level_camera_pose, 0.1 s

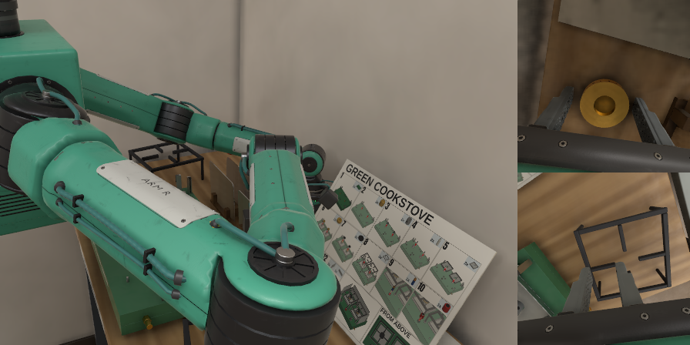R 31 505 688, 0 100 0, 15 0 -99, 30. L 162 699 1110, 7 99 -12, -86 0 -51, 74. Base. Camera 717, 1 42 91, 100 -3 0
R508626422500600500515500401030 L540675527507599488414500449074 B500500500

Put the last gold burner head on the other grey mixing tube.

R508626422500600499515499401031 L541675527507599488414500449074
